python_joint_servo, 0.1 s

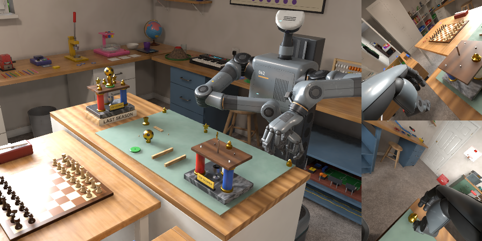R joints 64 19 -79 121 60 -56 8, 263 215 67, -1 3 -100, -26 97 3, 35, tips 17 21 123, 26 72 125, 6 73 124, -13 40 67. L joints 75 99 -68 119 89 -53 28, 581 312 252, 0 0 -100, -97 26 0, 35, tips 17 -21 123, 26 -72 124, 6 -72 124, -13 -40 66. Torso joints 565. Base. Camera 1521 832 799, -63 -67 -40, -73 68 2
right.servo_j([1.123, 0.329, -1.387, 2.106, 1.046, -0.984, 0.141])
right.gripper.move(0.035)
right.move_thumb(0.017, 0.021, 0.123)
right.move_index(0.026, 0.072, 0.125)
right.move_middle(0.006, 0.073, 0.124)
right.move_ring(-0.013, 0.040, 0.067)
left.servo_j([1.314, 1.733, -1.194, 2.071, 1.558, -0.922, 0.481])
left.gripper.move(0.035)
left.move_thumb(0.017, -0.021, 0.123)
left.move_index(0.026, -0.072, 0.124)
left.move_middle(0.006, -0.072, 0.124)
left.move_ring(-0.013, -0.040, 0.066)
torso.move(0.565)
base.move(0.000, 0.000, 0.000)

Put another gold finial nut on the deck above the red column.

right.servo_j([1.099, 0.313, -1.424, 2.072, 1.011, -0.955, 0.130])
right.gripper.move(0.032)
right.move_thumb(0.017, 0.025, 0.123)
right.move_index(0.026, 0.071, 0.125)
right.move_middle(0.006, 0.072, 0.124)
left.move_thumb(0.018, -0.021, 0.123)
left.move_index(0.026, -0.072, 0.125)
left.move_middle(0.006, -0.073, 0.124)
left.move_ring(-0.013, -0.041, 0.066)
